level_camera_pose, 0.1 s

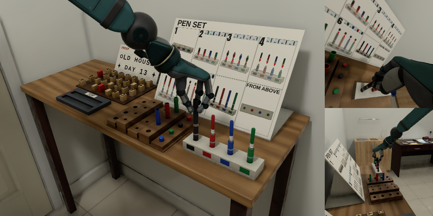R 59 336 602, 5 100 -7, 96 -3 28, 1, tips 16 38 124, 24 52 126, 5 56 125. Camera 1257, -3 48 87, 100 7 0
R515584400505600493596497528001t500500500i500500500m500500500

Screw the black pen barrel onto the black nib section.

R515584403503599484592503539000t501513496i498494498m500494497
